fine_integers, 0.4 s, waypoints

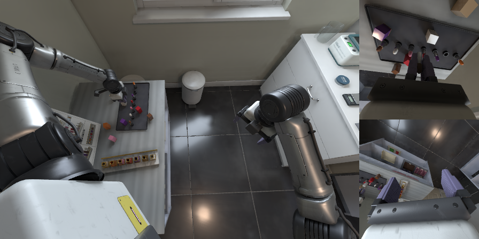R 493 18 382, 0 0 -100, 0 -100 0, 94. L 240 596 123, 0 0 -100, 60 80 0, 12. Base. Camera 198 45 857, 26 30 -92, 76 -65 0
49258,1838,38228,-31416,2,2,9400,23953,59624,12325,9950,29777,70,1215,0,0,0

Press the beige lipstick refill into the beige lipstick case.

49256,1843,38238,-31418,2,-5,9400,10706,49268,12331,9303,30004,20,838,11,-9,1
